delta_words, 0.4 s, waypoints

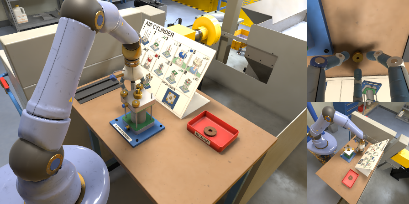R -73 606 793, 0 100 0, -12 0 99, 42, tips 0 -29 147, 25 14 146, -25 15 146. Base. Camera 646, 2 64 77, 100 -3 0

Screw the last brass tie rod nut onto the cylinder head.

R left 1 down 20 near 1 close 1t500500500i500500500m500500500
